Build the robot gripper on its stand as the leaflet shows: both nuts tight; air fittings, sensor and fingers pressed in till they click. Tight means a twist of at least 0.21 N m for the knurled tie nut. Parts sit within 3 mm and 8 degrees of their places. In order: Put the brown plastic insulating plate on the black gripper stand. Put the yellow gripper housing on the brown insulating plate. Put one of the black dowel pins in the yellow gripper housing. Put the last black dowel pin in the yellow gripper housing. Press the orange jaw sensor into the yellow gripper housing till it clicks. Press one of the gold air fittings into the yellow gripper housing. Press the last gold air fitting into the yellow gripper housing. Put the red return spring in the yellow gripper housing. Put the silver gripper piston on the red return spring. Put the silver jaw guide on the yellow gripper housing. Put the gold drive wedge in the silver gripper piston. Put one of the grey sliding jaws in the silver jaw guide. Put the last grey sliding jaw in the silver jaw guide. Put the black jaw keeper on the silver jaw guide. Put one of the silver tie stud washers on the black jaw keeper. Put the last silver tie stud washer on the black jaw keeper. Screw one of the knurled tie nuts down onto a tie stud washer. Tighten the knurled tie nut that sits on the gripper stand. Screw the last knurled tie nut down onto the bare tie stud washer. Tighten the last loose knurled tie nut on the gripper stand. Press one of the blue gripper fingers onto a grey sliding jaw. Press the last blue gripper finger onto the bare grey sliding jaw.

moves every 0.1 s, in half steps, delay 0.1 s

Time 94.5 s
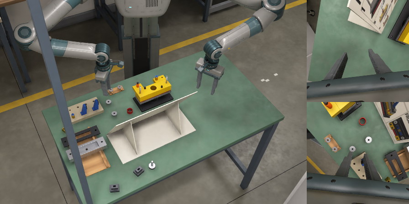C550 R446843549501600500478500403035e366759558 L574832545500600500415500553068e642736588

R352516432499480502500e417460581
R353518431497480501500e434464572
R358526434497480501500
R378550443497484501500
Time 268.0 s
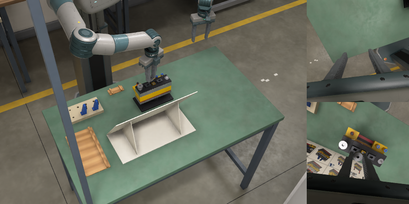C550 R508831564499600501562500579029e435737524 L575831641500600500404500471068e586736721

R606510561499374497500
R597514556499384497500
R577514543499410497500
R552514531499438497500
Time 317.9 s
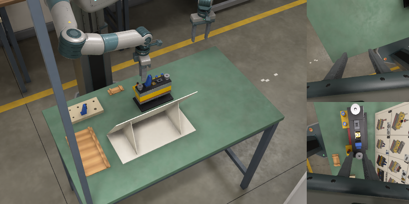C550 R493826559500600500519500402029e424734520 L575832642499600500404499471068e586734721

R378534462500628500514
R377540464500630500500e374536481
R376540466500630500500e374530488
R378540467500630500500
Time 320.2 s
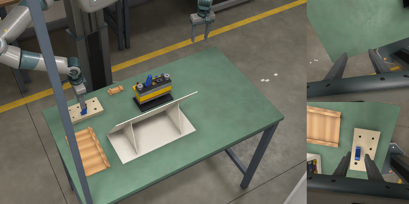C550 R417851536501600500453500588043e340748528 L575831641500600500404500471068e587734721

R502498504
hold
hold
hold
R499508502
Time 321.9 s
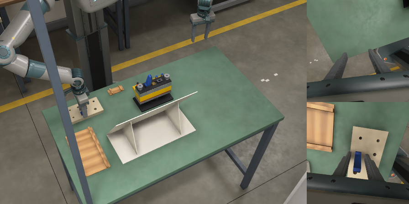C550 R417870536500600500453500588043e346757526 L575831641500600500404500471068e587734721

R499498502500500500460
R499498502500500500460
R499498502500500500466
hold
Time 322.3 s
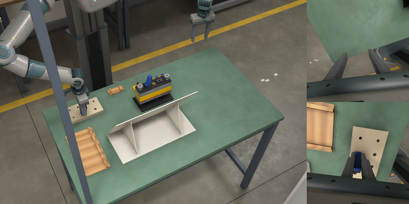C550 R417870536500600500453500588018e346757526 L575831641500600500404500471068e586734721

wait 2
R499484502e502488497
R499464502
R499434502
R499412502
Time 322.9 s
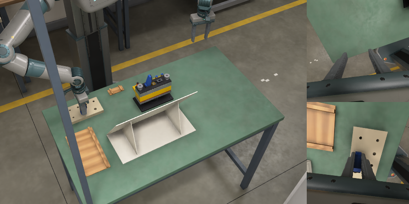C550 R417867536500600500453500588018e346756526 L575831641500600500404500471068e586734721

R497412501
R499430502
R498458503
hold
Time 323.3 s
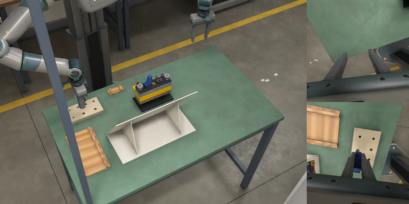C550 R417854536500600500453500588018e341750527 L575831641500600500404500471068e587734721

hold
hold
hold
R511492504500488500500
R526484511500474500500
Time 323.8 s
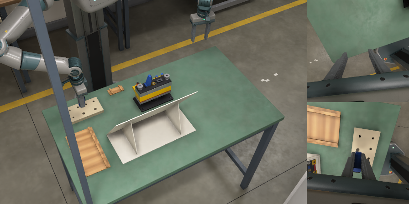C550 R417852536500600500453500588018e341750527 L575831641500600500404500471068e587734720

R558472520500446500500e560496470
R585460530500422500500e589494460
R608450537500398500500e615488452
R622442542500386500500e633486453
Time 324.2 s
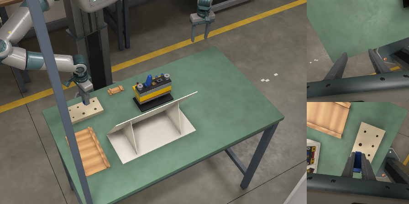C550 R425849539500600500433500574018e348749524 L575831641500600500404500471068e587734721

R628440546500378500500e645480456
R630438547500376500500e648474463
R630438547500376500500e656468472
R631438546501376498500e653462482
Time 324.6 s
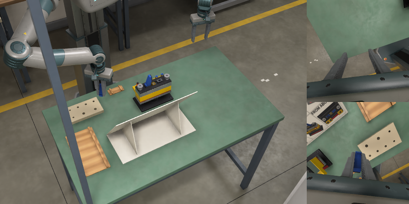C550 R446840546499600500401499516018e371746517 L575832641500600500404500471068e587734721

R631438546501376498500e654458492
R631438546501376498500e649456500
R630438547501376498500e644458509
R628438546501376498500e641456517 Le501500494
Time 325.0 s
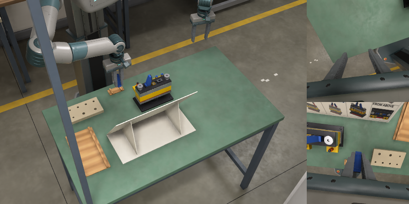C550 R465831552500600500411499455018e396740514 L575831641500600500404500471068e586734721

R628440546501376498500
R629438545499376497500
R629438545499374497500
R625446544499378497500
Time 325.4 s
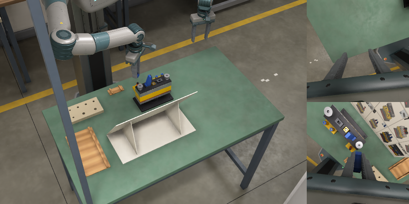C550 R490820560500600500470500405018e419733518 L575832641500600500404500471068e586734721

R611490541501392498500
R590540533500412500500e595530540
R559592521500440500500e568558534 Le503500495
R532616512499464497500
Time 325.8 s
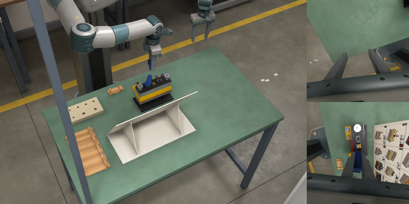C550 R509817567500600500532501405018e437731525 L575832642500600500404500471068e587734721

R511608504499482497500
R502582501
R497546501499496497500
hold
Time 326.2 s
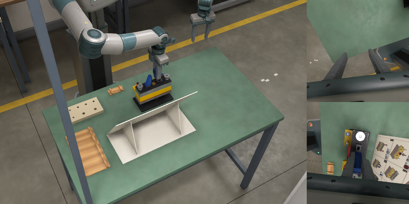C550 R514832569500600500547500412018e443742528 L575832641500600500404500471068e587734721

hold
R497500501500500500500
hold
hold
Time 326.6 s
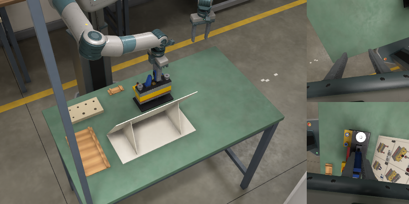C550 R514836569501600500548500412018e443744528 L575831642500600500404500471068e586734721

R506500506
R515502509
R517502510
R514502508
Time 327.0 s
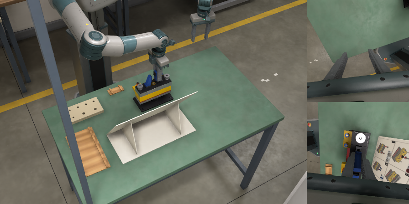C550 R515837569500600500548500412018e444744529 L575831641500600500404500471068e586734721

R506502506500500500500
R501504503
R497506501
R497508501
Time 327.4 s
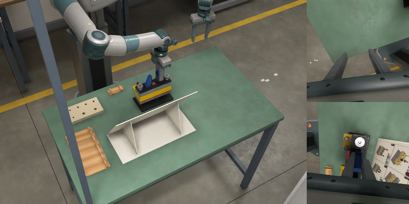C550 R517838570500600500548500412018e446745530 L575832642500600500404500471068e587734721

R496510500
R496512500
R494514499
R496514500
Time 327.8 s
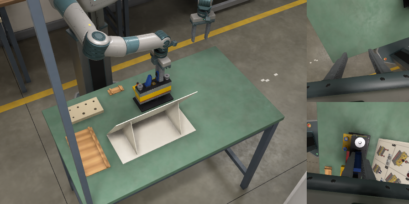C550 R517839570500600500548500412018e446746530 L575831642500600500404500471068e587734721

R496512500
R496510500
hold
hold
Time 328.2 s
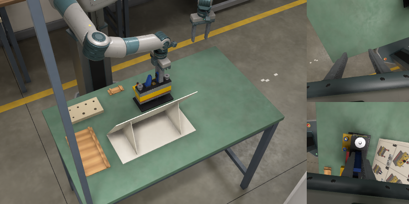C550 R517841570500600500548500412018e446747531 L575831642500600500404500471068e586734721

R496506500
R496502500
R496498500
R496496500
hold
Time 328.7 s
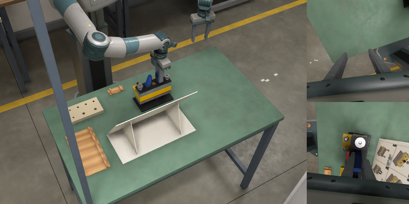C550 R517841570500600500548500412018e446747531 L575832642500600500404500471068e587734720

hold
hold
R497496501500500500514
R497496501500500500511
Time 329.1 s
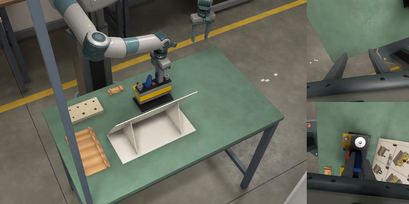C550 R517841570500600500548500412018e446747530 L575831641500600500404500471068e587734721

hold
hold
R497490501
R497476501
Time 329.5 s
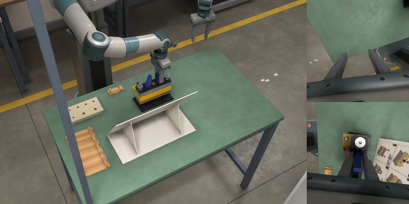C550 R517840570500600500548500412029e446747530 L575831642500600500404500471068e586734721

R498446499
R498410499
R491380507
R484362516e492412493 Le501500494
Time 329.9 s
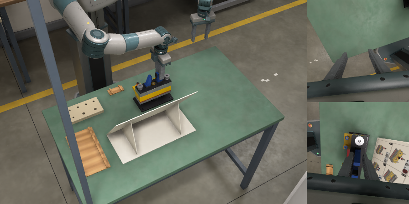C550 R517831570500600500548500412029e445742530 L575832641500600500404500471068e587734721

R461378542
R432418576
R411456603
R402482609501500503500
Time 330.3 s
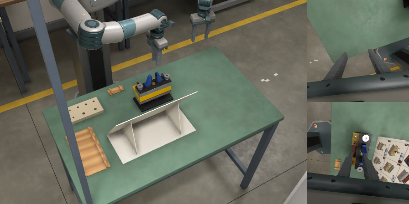C550 R511813578501600500548500412029e443729528 L575831641500600500404500471068e587734721

R412492597501500503540
R433496574
R456498546
R476500525e507496504
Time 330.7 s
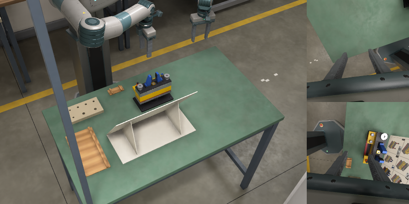C550 R498811593500600500548499412070e444728529 L575831642500600500404500471068e587734721

hold
hold
hold
R497498501
hold
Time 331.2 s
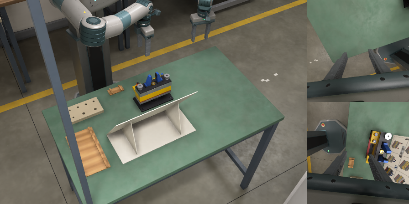C550 R496811595500600500548500412069e445727529 L575831641500600500404500471068e587734720

hold
hold
hold
R494498499
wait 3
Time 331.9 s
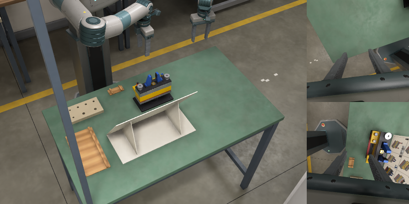C550 R496811595500600500548500412069e445727529 L575831642500600500404500471068e587734720

hold
hold
hold
hold
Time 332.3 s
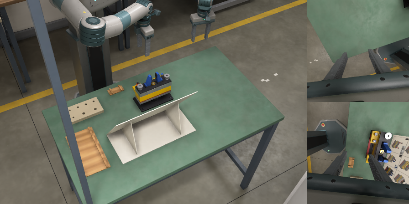C550 R496811595500600500548500412069e445727529 L575831642500600500404500471068e587734720

hold
hold
hold
hold
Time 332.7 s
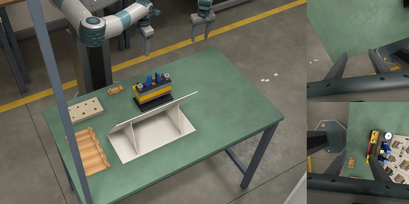C550 R496811595500600500548500412069e445727529 L575831642500600500404500471068e587734720

done
